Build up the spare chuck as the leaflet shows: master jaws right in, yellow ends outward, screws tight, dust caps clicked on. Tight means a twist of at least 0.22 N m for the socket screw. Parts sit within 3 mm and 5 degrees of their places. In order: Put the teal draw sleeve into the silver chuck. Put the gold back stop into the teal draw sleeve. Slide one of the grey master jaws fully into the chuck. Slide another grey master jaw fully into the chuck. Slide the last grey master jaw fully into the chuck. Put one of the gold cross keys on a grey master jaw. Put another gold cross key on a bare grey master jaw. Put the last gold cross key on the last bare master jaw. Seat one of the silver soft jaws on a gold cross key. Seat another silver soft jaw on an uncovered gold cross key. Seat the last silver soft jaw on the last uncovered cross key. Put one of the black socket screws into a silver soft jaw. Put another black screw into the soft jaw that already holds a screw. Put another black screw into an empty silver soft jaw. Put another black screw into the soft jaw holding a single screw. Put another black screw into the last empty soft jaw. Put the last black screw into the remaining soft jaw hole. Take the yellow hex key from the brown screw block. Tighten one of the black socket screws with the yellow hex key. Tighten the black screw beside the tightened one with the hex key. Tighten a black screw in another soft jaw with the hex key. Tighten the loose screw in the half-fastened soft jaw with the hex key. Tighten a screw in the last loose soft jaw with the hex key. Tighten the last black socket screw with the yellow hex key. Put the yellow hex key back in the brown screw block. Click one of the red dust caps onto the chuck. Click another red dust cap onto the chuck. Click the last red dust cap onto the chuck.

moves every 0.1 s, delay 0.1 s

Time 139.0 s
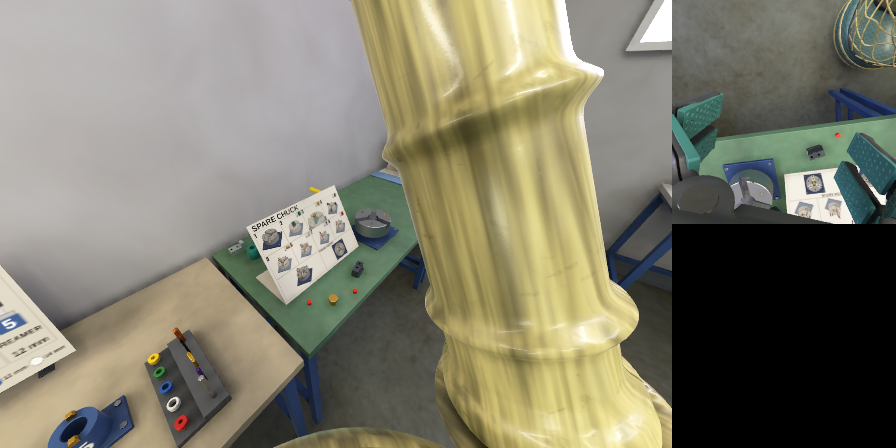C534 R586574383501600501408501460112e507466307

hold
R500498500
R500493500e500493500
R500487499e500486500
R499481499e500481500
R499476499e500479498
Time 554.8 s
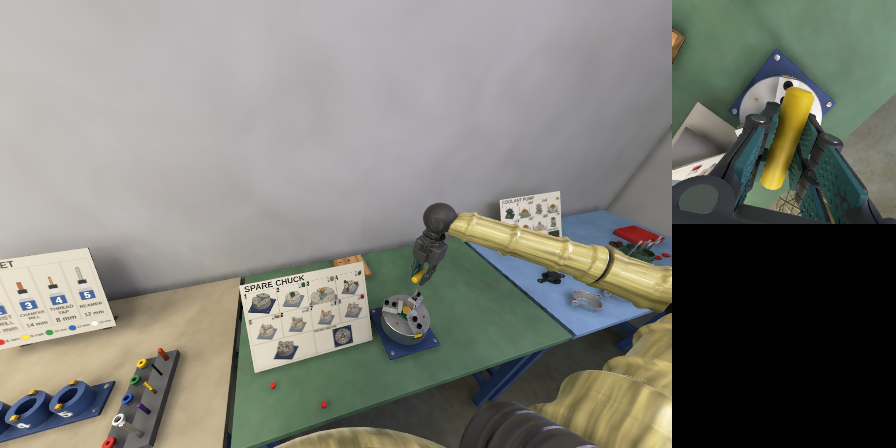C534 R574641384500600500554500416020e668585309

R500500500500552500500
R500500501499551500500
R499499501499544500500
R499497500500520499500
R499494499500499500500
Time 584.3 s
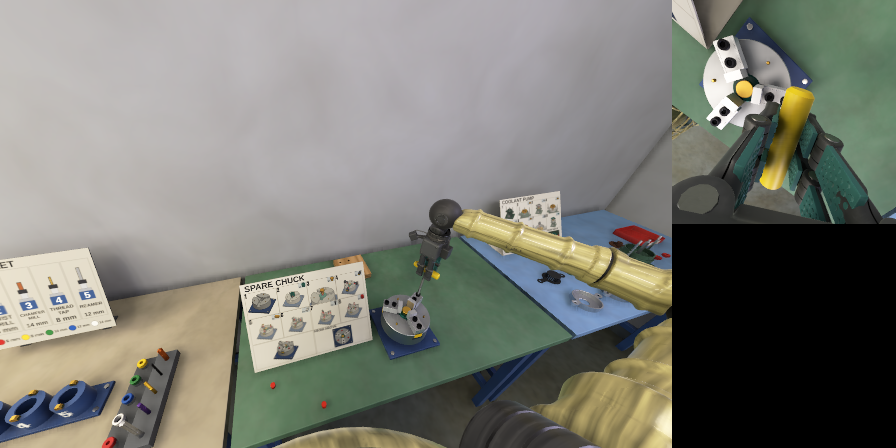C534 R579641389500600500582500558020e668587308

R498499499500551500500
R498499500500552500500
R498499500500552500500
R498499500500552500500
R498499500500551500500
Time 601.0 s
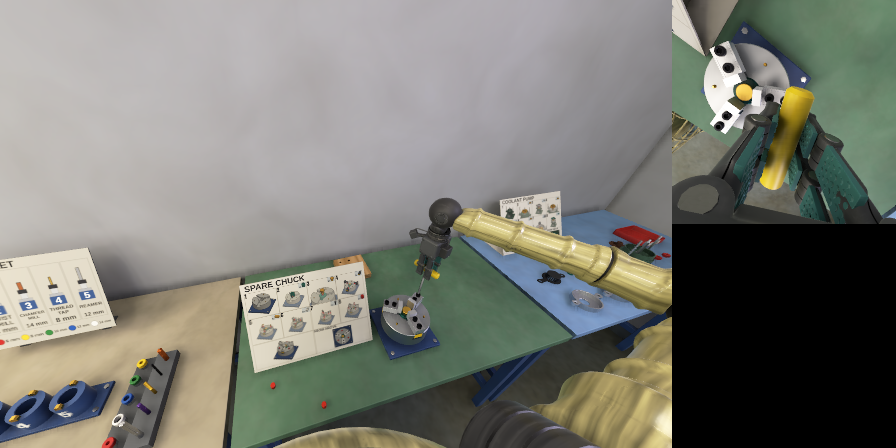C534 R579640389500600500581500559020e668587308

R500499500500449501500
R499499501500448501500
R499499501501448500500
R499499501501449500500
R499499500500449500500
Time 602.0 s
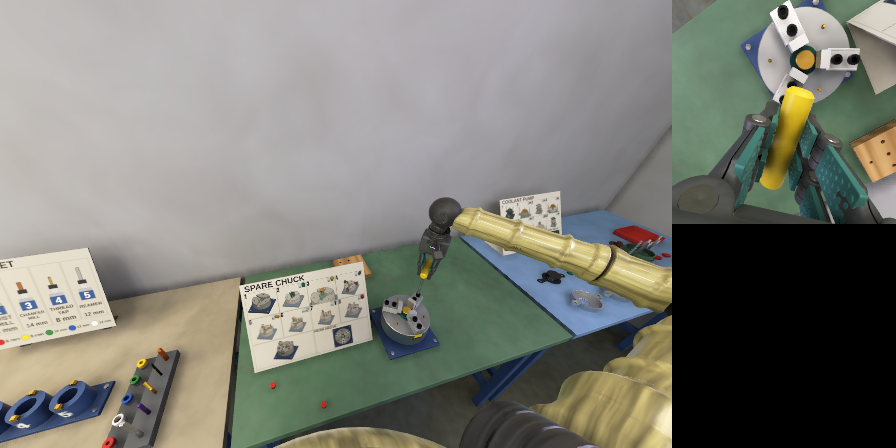C534 R580640390500600500411500546020e668586308

R498499499500448500500
R498499499500459500500
R499499500500479500500
hold
hold
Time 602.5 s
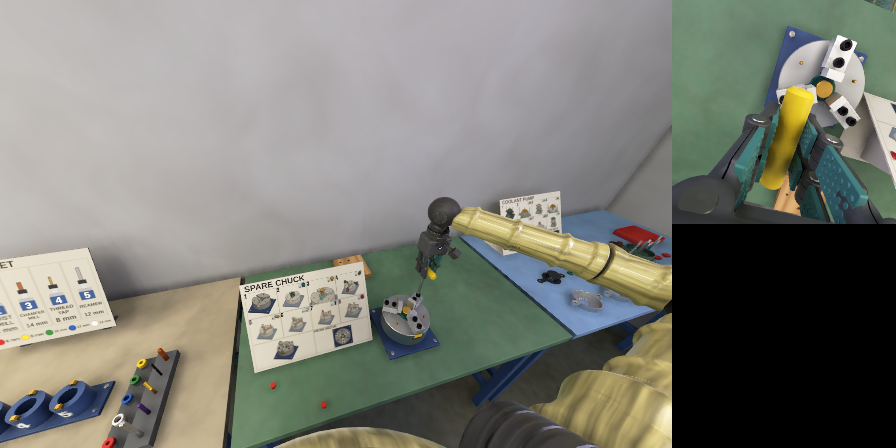C534 R579640390500600500404500471020e668585309

hold
R500500499
R500502499
R500503499
R500503500500501500500
R499502500500505500500
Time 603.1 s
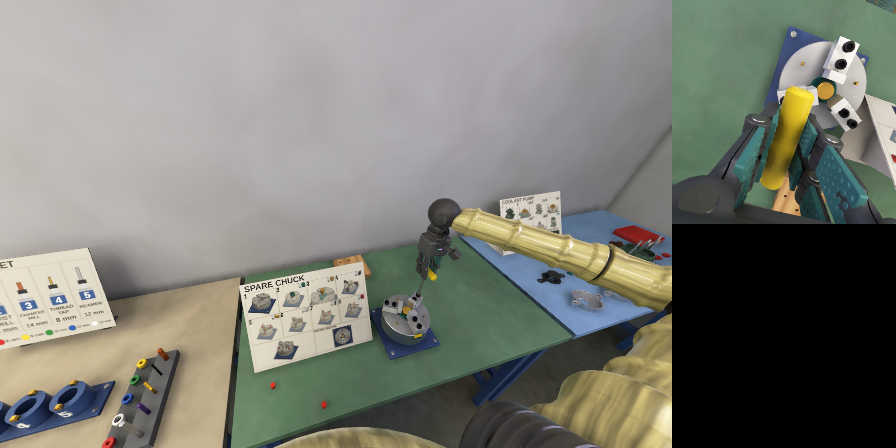C534 R579641390500600500404500471020e668585309

R499501499500512500500
R500499499501527500500
R500499499500542500500
R500499499500550500500
R500499499500551500500
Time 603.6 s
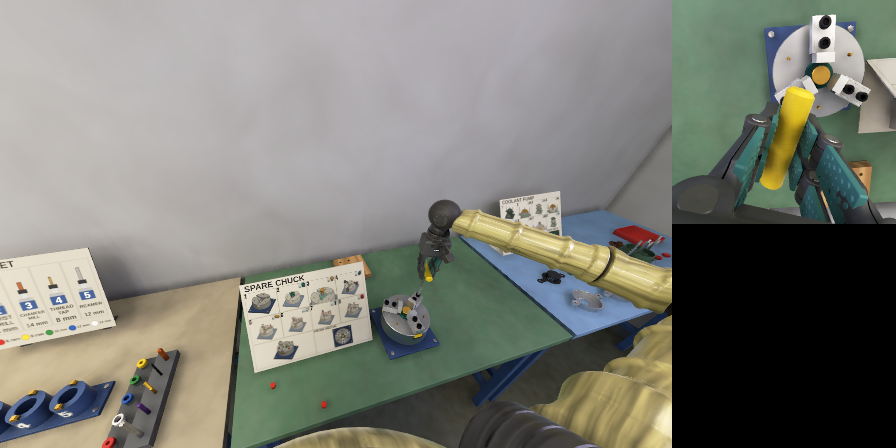C534 R580642390500600500402500520020e668586308

R500499499500551500500
R500499499500551500500
R500499499500552500500
R499499499500552500500
R499499499500552500500
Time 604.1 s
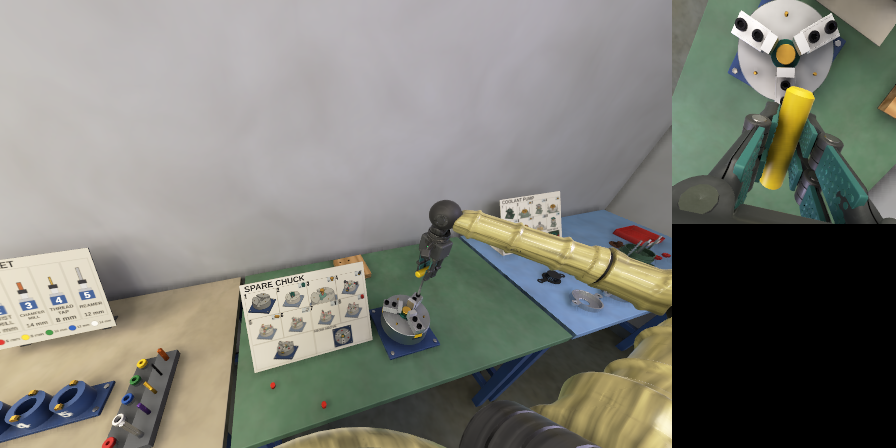C534 R580642389500600500461500592020e668587307

R499499498500552500500
R499499498500552500500
R499499499500551500500
R499499499500551500500
R498499499500552499500
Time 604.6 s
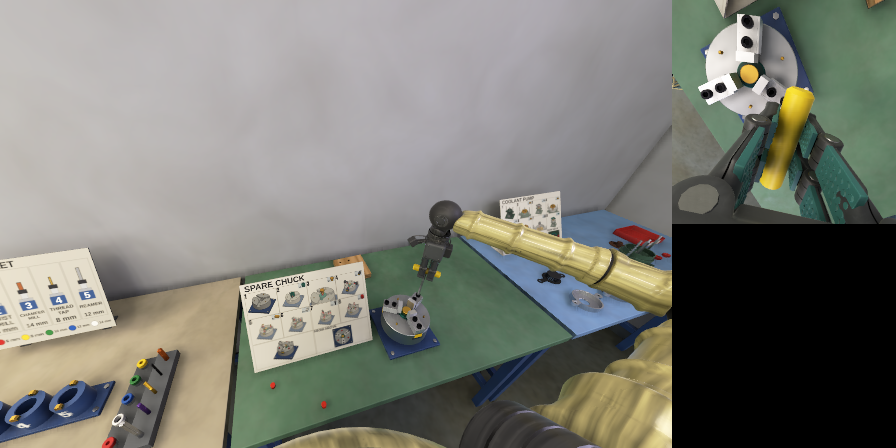C534 R580642389500600500545500589020e669587307

R498499499500552499500
R498499499500551500500
R499499499500551500500
R498499499500552500500
R498499500500550499500
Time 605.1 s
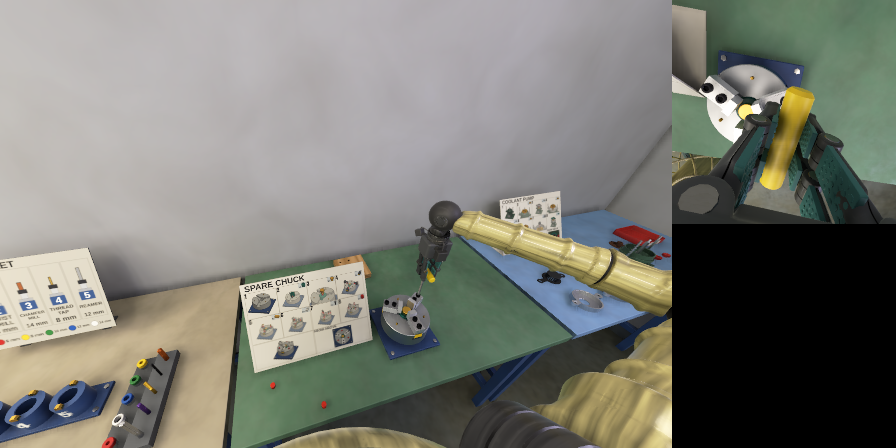C534 R579642388499600500600501504020e668587307

R498499500499542499500
R499499500500533500500
R499499499500528500500
R499499500500527500500
R499499499500493500500
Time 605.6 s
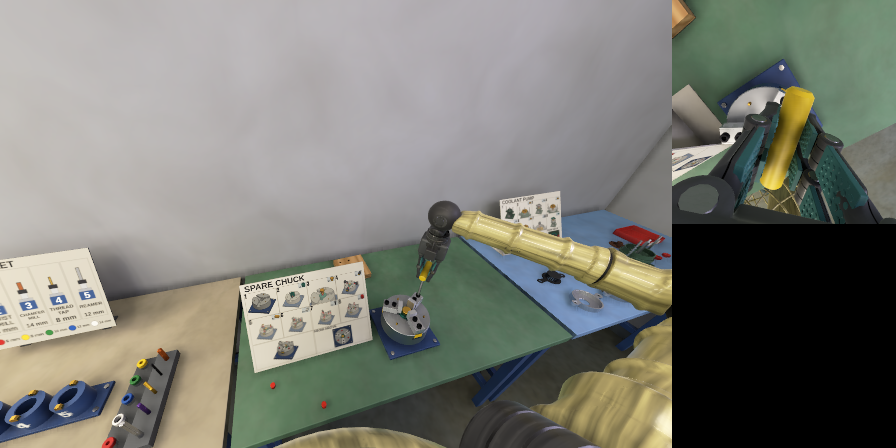C534 R579642389500600500580501440020e668587308

R499499499500483500500
hold
hold
hold
R500499499500504500500
R500499499500507500500
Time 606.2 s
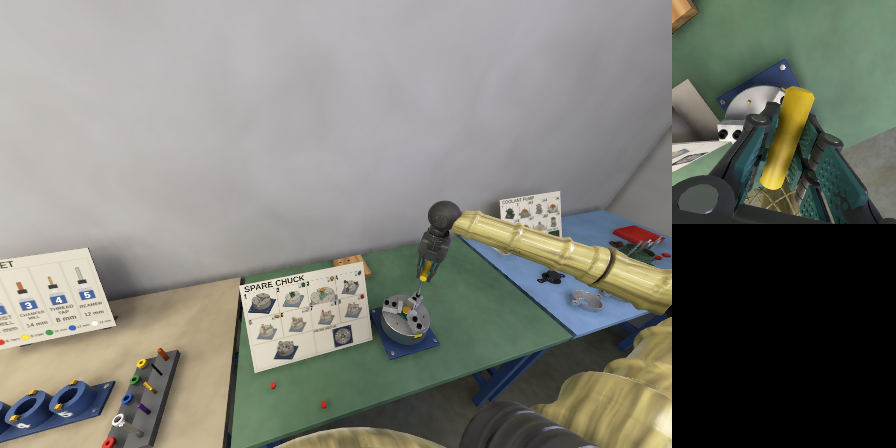C534 R579642389500600500586500448020e668587308

R499499500500509500500
R499499500500509500500
R499499500500508500500
R499499499500507500500
R499499499500507500500
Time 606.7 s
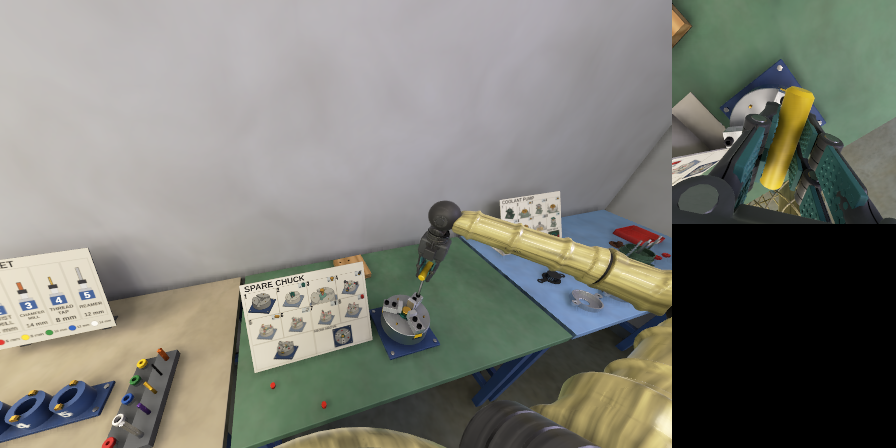C534 R579642389499600500577501436020e668587307

R499499499500508500500
R499499499500499500500
R499499499500496500500
hold
hold
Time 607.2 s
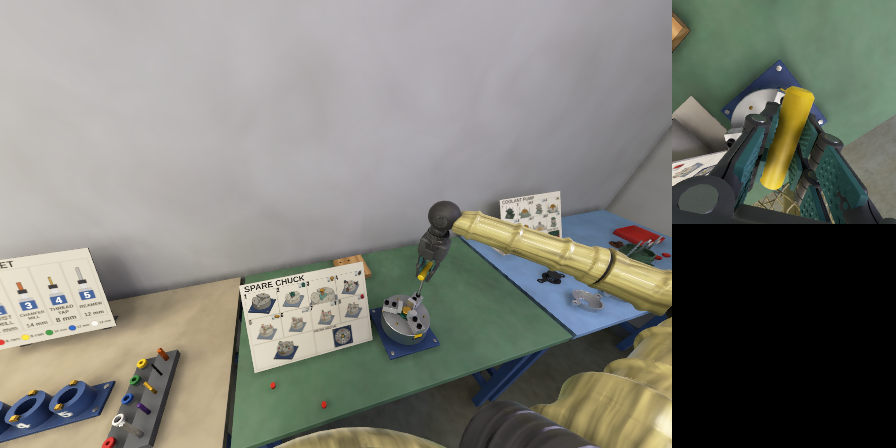C534 R579642389500600501576501434020e668587307

hold
R499498500500491500500
R500497500500484500500
R500495499500488500500
R499493499
R499492500
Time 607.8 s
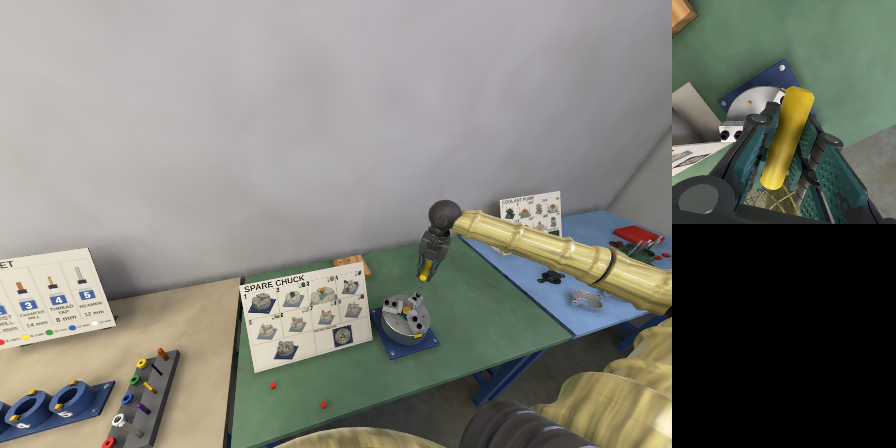C534 R579641389499600500585501447020e669587307

R499492500
R499487500500499500500
R497480503500498500500
R488476516500496500500
R478477531499493499500
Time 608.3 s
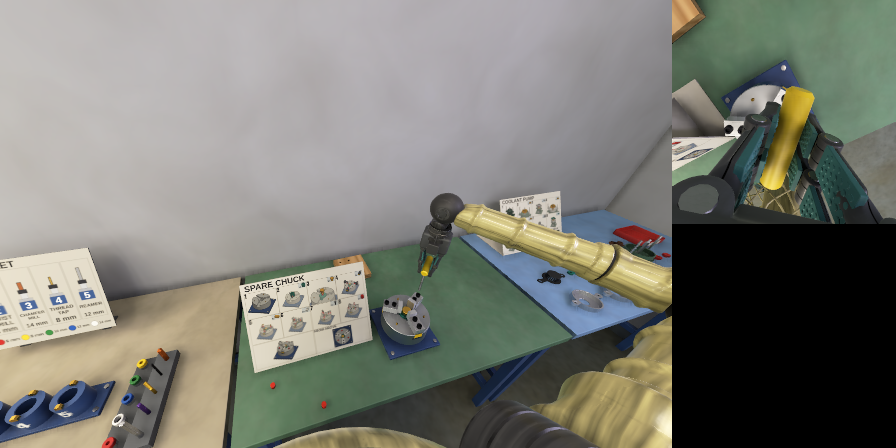C534 R578635389499600501586501448020e668586308

R469483542499490499500
R465489547500487500500
R464493549501485501500
R463495550501484501500
R463498551501483501500
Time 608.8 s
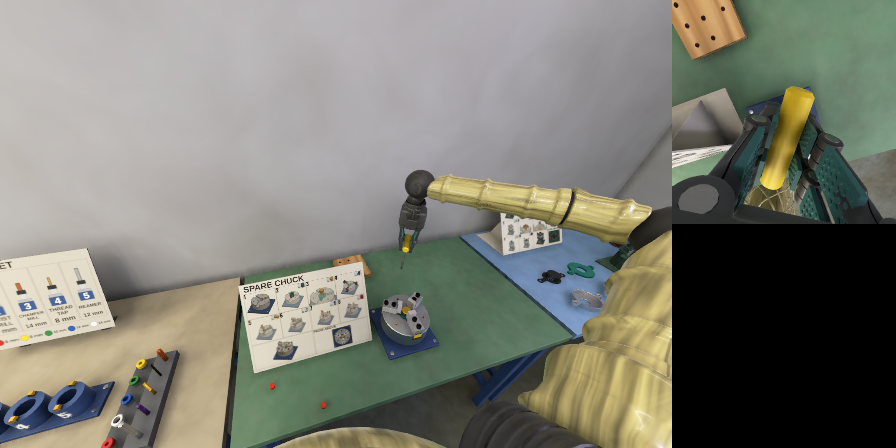C534 R565627408500600499593499464020e652557332

R463502552501482501500e453478542
R465510552501482501500
R467518550501482501500
R469527546502483501500
R471535540502483501500
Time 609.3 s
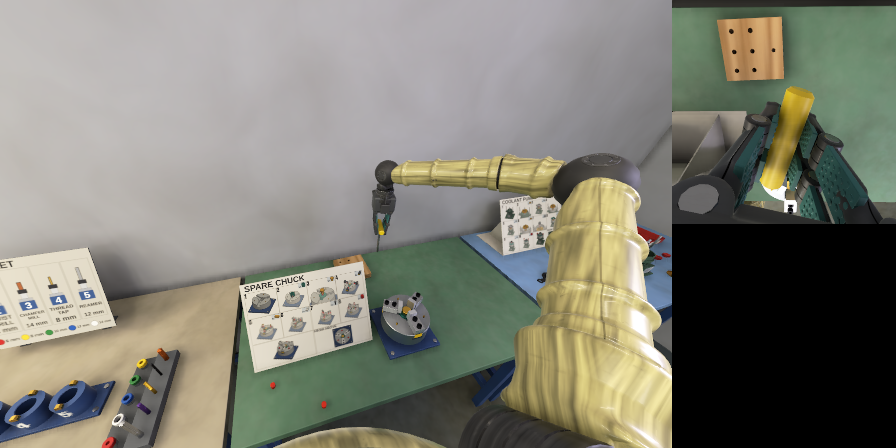C534 R546629436500600498600500496020e625545356

R478545531501485500500
R485552522501487500500
R492551513502490501500
R497543506502493501500
R500531501501496500500
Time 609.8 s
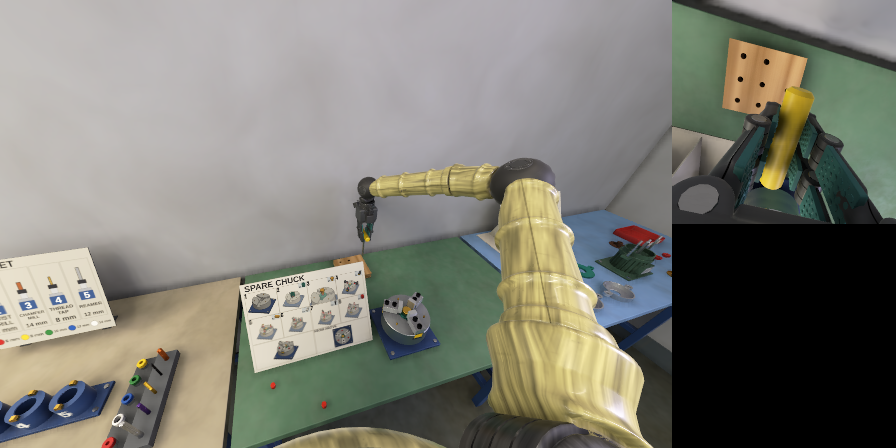C534 R533654454500600498597500525020e606553370

R501521499
R501511499
hold
hold
R500499499
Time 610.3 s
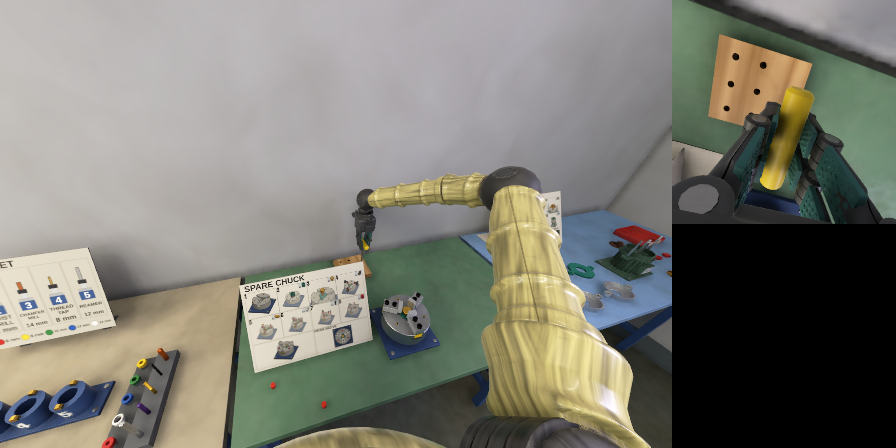C534 R533665455500600499596500529020e604558372

hold
R499501499
R500502499
R501503499
R501503499
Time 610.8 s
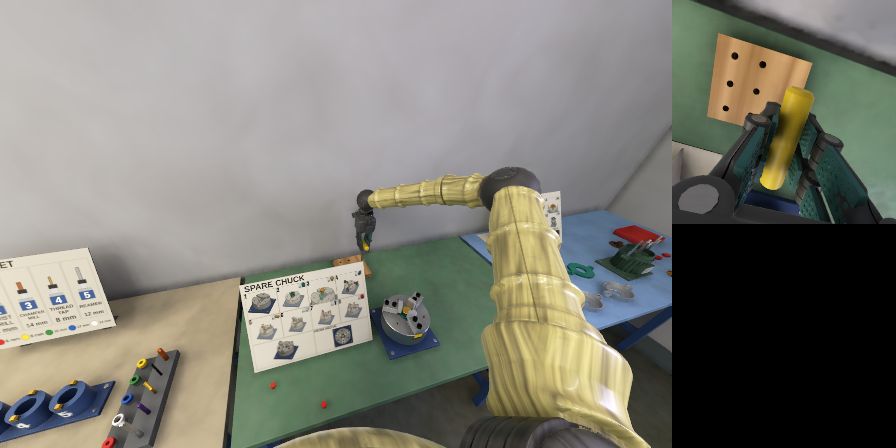C534 R533666455500600499596500529020e603558372

R500503499
R499504499
R499505499
R500505500
R500499500
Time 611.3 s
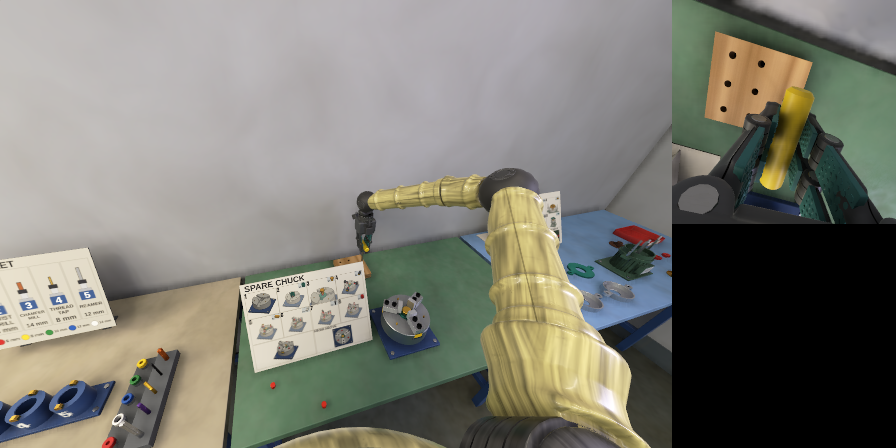C534 R533667455500600499596500529020e603559372

hold
hold
hold
hold
hold
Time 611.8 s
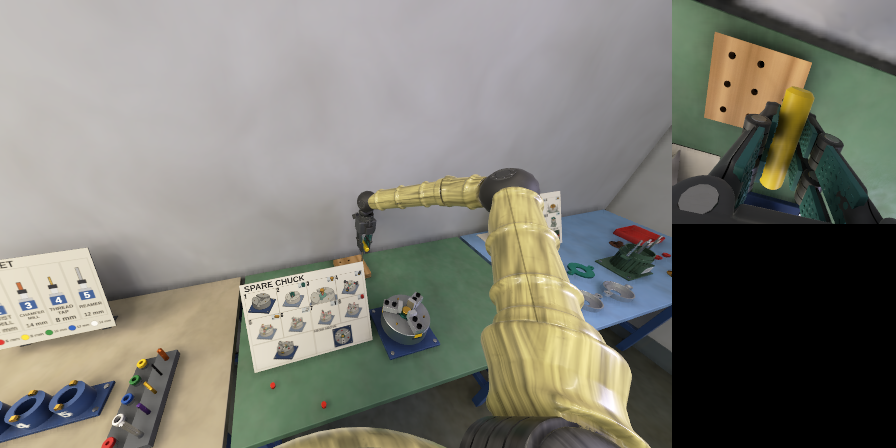C534 R534667455500600499596500529020e603559372

R499495499
R499491499
R499492499
R500496499500501500500
R500498500
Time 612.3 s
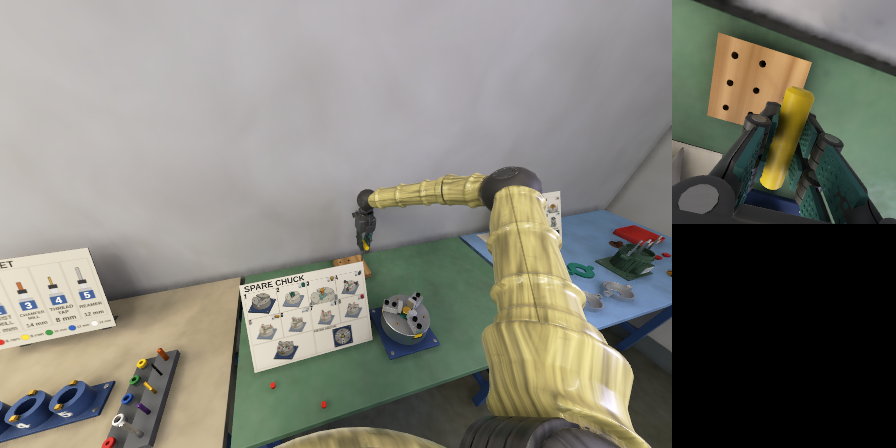C534 R533665455500600499596500529020e604558372

hold
hold
R499499499
R499500499
R499501500
R500503500
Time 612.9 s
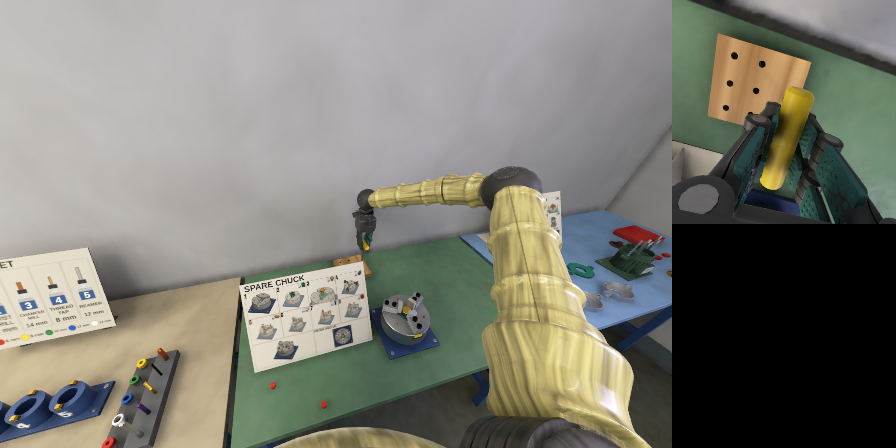C534 R534665455500600499596500528020e604558372

R500503500
R499503499
R499504499
R499505499
R499505499
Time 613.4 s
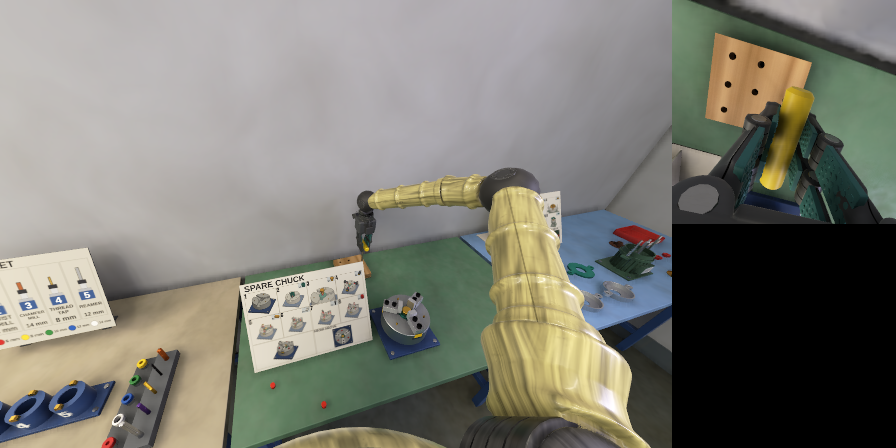C534 R533667455500600499596500528020e603559372

R500505499
R500505499
R499504499
R499504499500500500500
R499505499
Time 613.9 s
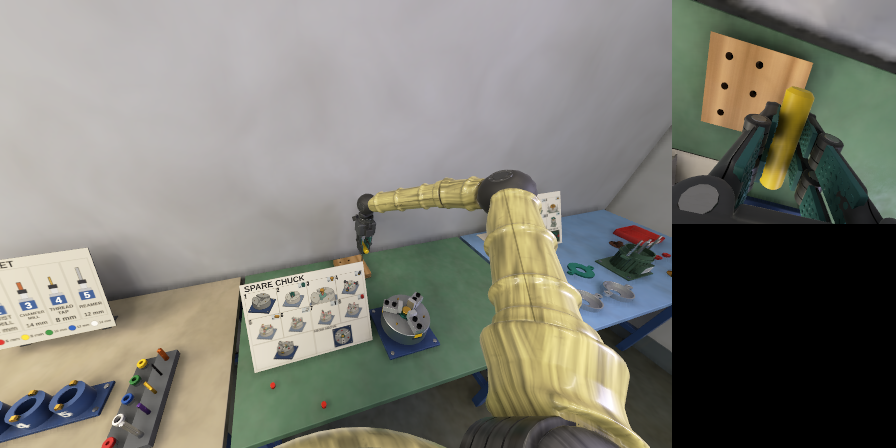C534 R533670455500600499596500528020e603560372

R500505499
R500504500
R500503500
hold
hold
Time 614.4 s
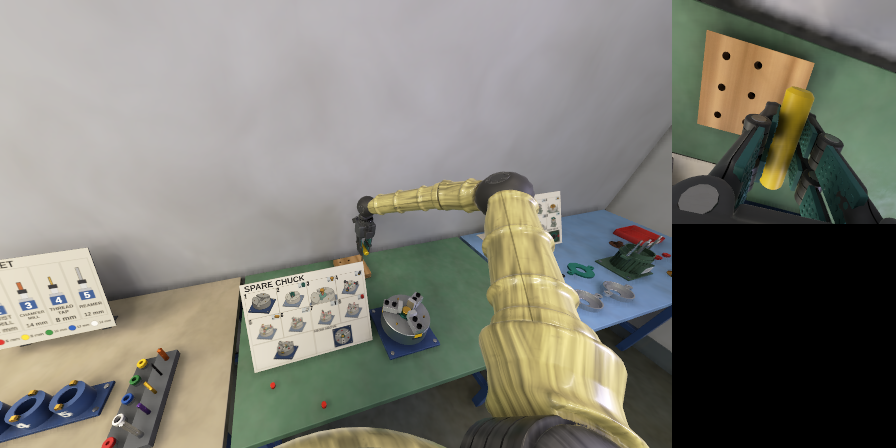C534 R534673455500600499596501528020e602561373

R499501499500500500514
hold
hold
hold
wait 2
R500494499
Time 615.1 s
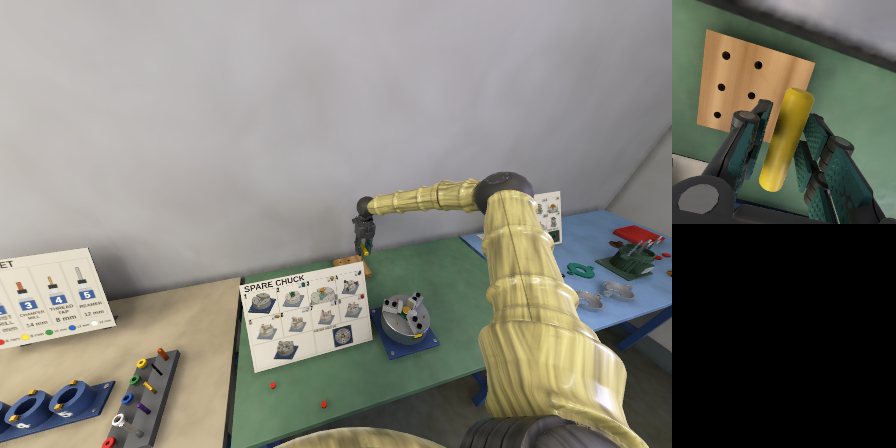C534 R533673455500600499596500528035e602561373

R500484499
R499470499500499500500
R498456498500497500500
R495446493500495500500
R491441485500493500500
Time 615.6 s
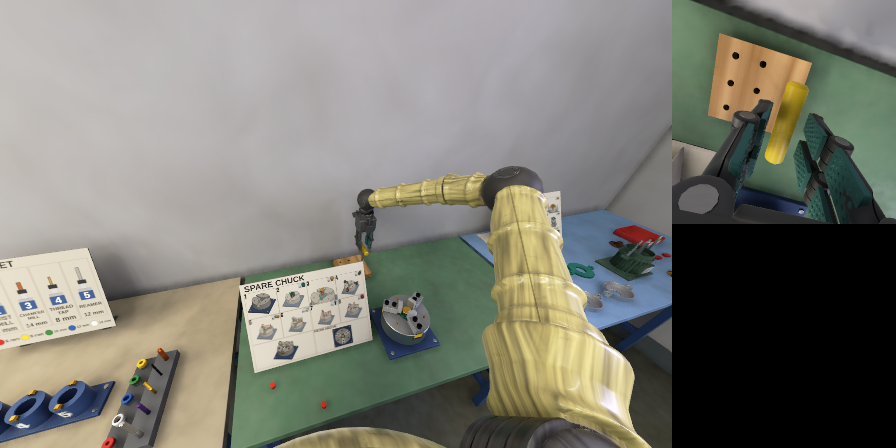C534 R533662455500600499595501530034e605556371

R485443476500491500500
R480449467500490499500
R475457460499490499500
R472465454499489500500
R470473450499488500500
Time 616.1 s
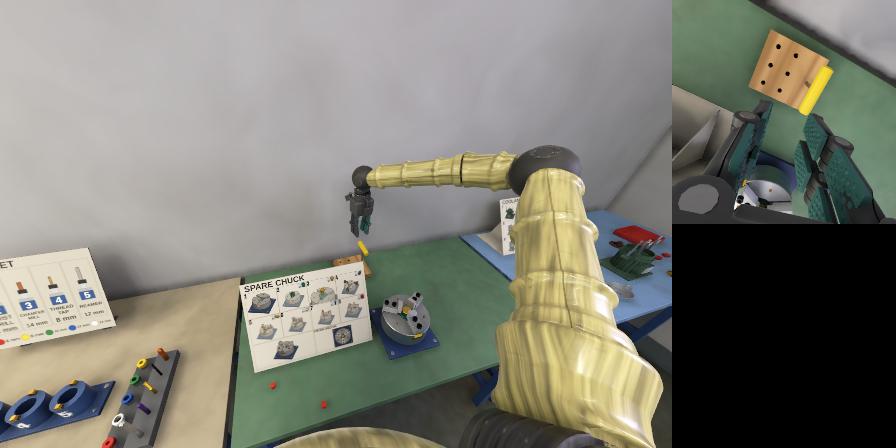C534 R525634441500600500590500545034e611543364

R468480447499487500500
R466486445499486500500e499491497
R466491444499486500500e495493500
R466495444499486500500e492492502
R466497444499486500500e488492504
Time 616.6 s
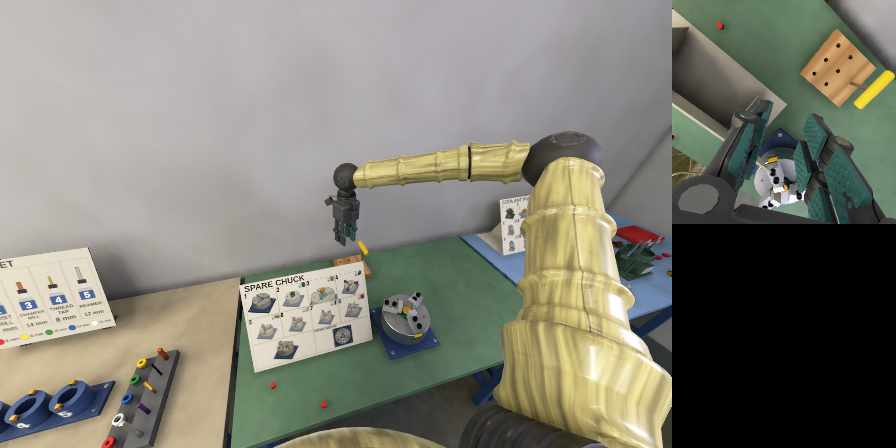C534 R510624416500600500578500563034e612536361

R466499444499485500500
R466500443499485500500
R466501443499485500500
R465502443499485501500
R466504444499485501500
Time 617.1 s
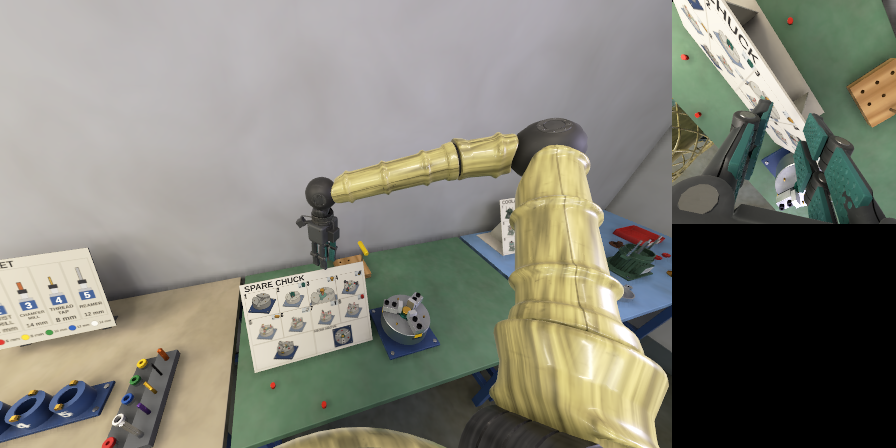C534 R490623383501600500556499583034e603530364

R466508444499485500500
R467513445499485500500e459496513
R467519447499486501500e455500514
R469526449499486501500e451503515
R471533452499486501500e447508515
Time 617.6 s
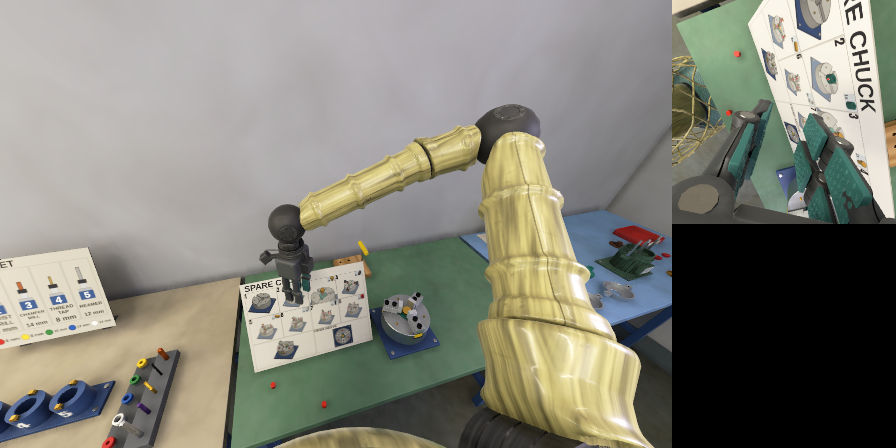C534 R472628354500600501532499595034e582526370

R474541457499487501500e446516515
R477547462500488500500e447522516
R481553468500489501500
R485558475499489501500
R490561481499490501500
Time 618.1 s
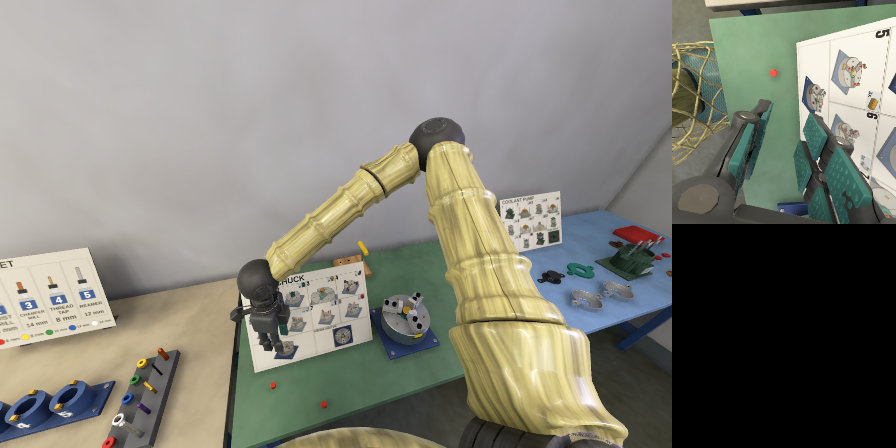C534 R460648334501600501510499599034e553534378

R493561487500491501500
R495557491500492501500e473542508
R497550494500494501500e481540506
R499539497500496501500
R501528499
